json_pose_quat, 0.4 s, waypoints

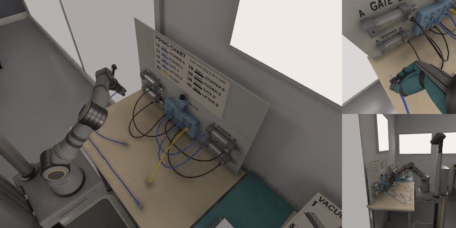R 518 278 151, 18 70 -69, 39 -70 -60, 7, tips 17 30 104, 17 51 105, 4 48 104. Base. Camera 108 -642 1058, 43 50 -75, 76 -65 1
{"arm": {"position": [0.518, 0.278, 0.151], "rotation": [0.357, -0.907, -0.153, -0.160], "gripper": 0.007, "thumb": [0.017, 0.030, 0.104], "index": [0.017, 0.051, 0.105], "middle": [0.004, 0.048, 0.104]}, "base": [0.000, 0.000, 0.000]}

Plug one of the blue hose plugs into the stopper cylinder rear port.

{"arm": {"position": [0.574, 0.263, 0.111], "rotation": [0.403, -0.903, 0.001, -0.148], "gripper": 0.000, "thumb": [0.016, 0.054, 0.093], "index": [0.016, 0.034, 0.098], "middle": [0.004, 0.042, 0.101]}}
